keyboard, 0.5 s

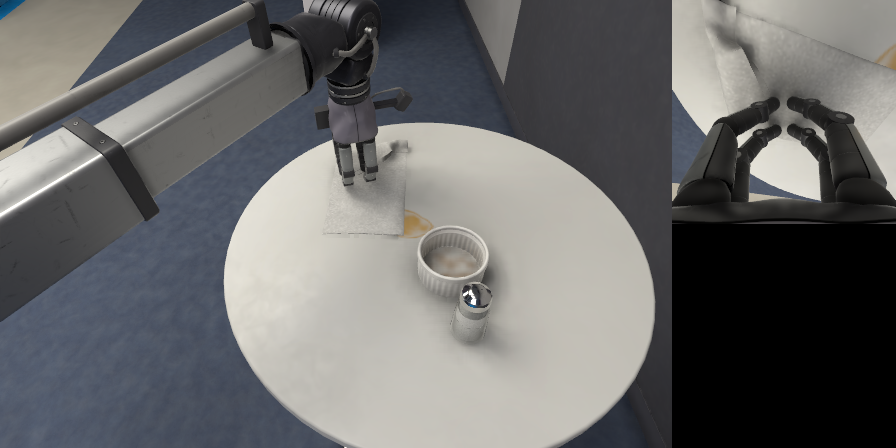R -14 475 546, -1 100 3, 19 3 -98, 7, tips 18 -12 147, 18 11 147, -18 11 147, -18 -11 146. Camera 492, -7 74 67, 100 10 0

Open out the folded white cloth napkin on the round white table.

> f1 s1
